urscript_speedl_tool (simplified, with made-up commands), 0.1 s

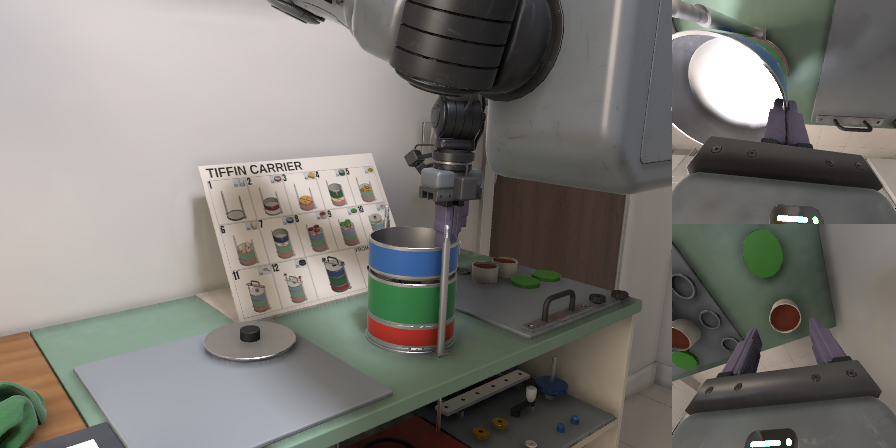R 290 321 1445, 0 100 0, -43 0 90, 68. L 191 255 977, -3 100 -1, 88 3 48, 6. Base. Camera 414, 0 23 97, 100 -1 0

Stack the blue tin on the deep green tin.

right: speedl(in_tool([0.000, 0.000, 0.000, 0.00, 0.00, 0.00]), a=5)
right: rq_move(72)
left: speedl(in_tool([-0.001, 0.000, 0.020, 0.00, 0.00, 0.00]), a=5)
left: rq_move(254)
set_base([0.000, 0.000, 0.00])
